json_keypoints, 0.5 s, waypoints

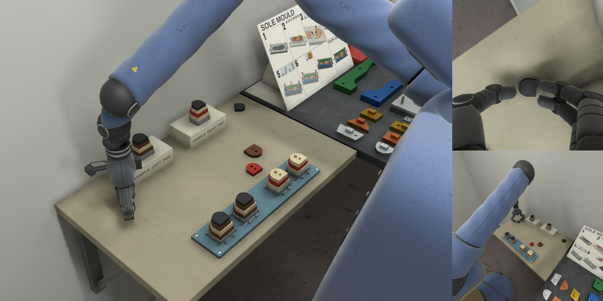R 724 185 20, 1 -1 -100, 86 -51 1, 37, tips 0 -31 159, 15 29 160, -15 29 160. Base. Camera -119 675 967, 55 -55 -63, -71 -71 1
{"arm": {"points": [723.3, 186.3, 139.9, 699.5, 200.0, 19.6, 748.5, 170.6, 20.1], "thumb": [0.0, -30.9, 158.7], "index": [15.2, 28.8, 159.9], "middle": [-15.2, 28.8, 160.0]}, "base": [0.0, 0.0, 0.000]}

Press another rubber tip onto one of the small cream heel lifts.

{"arm": {"points": [722.8, 186.7, 130.1, 698.7, 200.5, 9.9, 748.3, 171.3, 10.4], "thumb": [0.0, -30.8, 158.8], "index": [15.2, 28.4, 159.8], "middle": [-15.2, 28.5, 159.9]}}
